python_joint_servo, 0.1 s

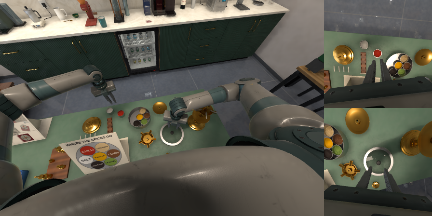R joints 55 38 -96 131 -129 88 -61, 357 -142 169, 0 0 -100, -41 -91 0, 44. L joints 71 40 -92 94 74 -77 69, 613 242 213, 0 0 -100, 24 -97 0, 16. Torso joints 897. Base. Head -12 60. Camera 122 -13 865, 49 -11 -87, -21 -98 0
right.servo_j([0.952, 0.665, -1.680, 2.284, -2.260, 1.536, -1.056])
right.gripper.move(0.044)
left.servo_j([1.240, 0.705, -1.603, 1.634, 1.299, -1.344, 1.208])
left.gripper.move(0.016)
torso.move(0.897)
base.move(0.000, 0.000, 0.000)
head.move(-0.211, 1.045)

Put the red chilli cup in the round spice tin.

right.servo_j([0.952, 0.665, -1.679, 2.284, -2.259, 1.536, -1.056])
left.servo_j([1.191, 0.692, -1.628, 1.586, 1.261, -1.276, 1.208])
